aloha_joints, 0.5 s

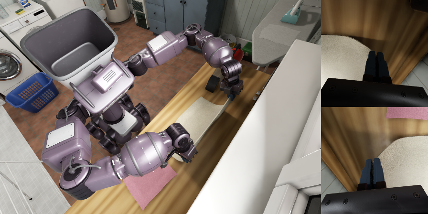R joints 140 51 -87 91 -89 82 -19, 781 -24 128, 28 0 -96, -96 1 -28, 3. L joints 130 92 -85 96 95 -77 124, 783 382 127, 29 -1 -96, 96 0 29, 3. Torso joints 78. Camera 879 -204 820, -43 37 -82, 76 64 -11
[2.268, 1.604, -1.485, 1.679, 1.657, -1.342, 2.161, 0.03, 2.441, 0.899, -1.520, 1.596, -1.547, 1.431, -0.331, 0.03, 0.078]

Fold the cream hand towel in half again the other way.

[2.291, 1.593, -1.462, 1.651, 1.667, -1.389, 2.150, 0.04, 2.462, 0.904, -1.504, 1.574, -1.527, 1.459, -0.355, 0.04, 0.078]
